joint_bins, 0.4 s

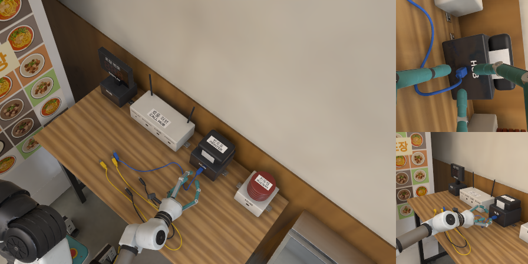R joints -33 29 5 122 -7 -17 78, 505 -388 60, 95 2 -30, 23 -68 70, 37, tips 0 -25 200, 22 12 199, -21 12 199. Torso joints 366. Base. Camera -18 -569 1335, 48 18 -86, 49 -86 10

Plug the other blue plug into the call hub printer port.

103 185 126 164 159 114 137 53 128 128 128 127 128 128 128 128 128 128 128 128 128
